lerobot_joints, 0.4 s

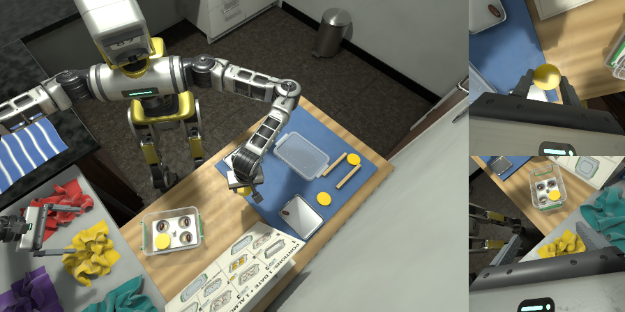R joints 104 54 -104 75 -38 76 -77, 511 -226 199, -1 71 -71, 100 1 0, 110. L joints 93 62 -87 103 -88 95 43, 435 302 130, 0 0 -100, 3 -100 0, 52. Torso joints 393. Base. Camera 725 230 960, -45 6 -89, 15 99 -1
{"right_j1.pos": 103.7, "right_j2.pos": 54.5, "right_j3.pos": -103.9, "right_j4.pos": 75.4, "right_j5.pos": -38.3, "right_j6.pos": 76.0, "right_j7.pos": -76.5, "right_grip.pos": 100, "left_j1.pos": 92.7, "left_j2.pos": 62.0, "left_j3.pos": -87.4, "left_j4.pos": 103.1, "left_j5.pos": -87.6, "left_j6.pos": 94.8, "left_j7.pos": 43.1, "left_grip.pos": 47, "t1.pos": 393.1, "forward.pos": 0.0, "left.pos": 0.0, "turn_left.pos": 0.0}

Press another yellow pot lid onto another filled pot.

{"right_j1.pos": 103.6, "right_j2.pos": 54.5, "right_j3.pos": -103.9, "right_j4.pos": 75.4, "right_j5.pos": -38.2, "right_j6.pos": 76.0, "right_j7.pos": -76.6, "right_grip.pos": 100, "left_j1.pos": 92.3, "left_j2.pos": 45.7, "left_j3.pos": -86.7, "left_j4.pos": 94.4, "left_j5.pos": -88.3, "left_j6.pos": 94.9, "left_j7.pos": 49.5, "left_grip.pos": 38, "t1.pos": 393.1, "forward.pos": -0.1, "left.pos": 0.0, "turn_left.pos": 0.0}
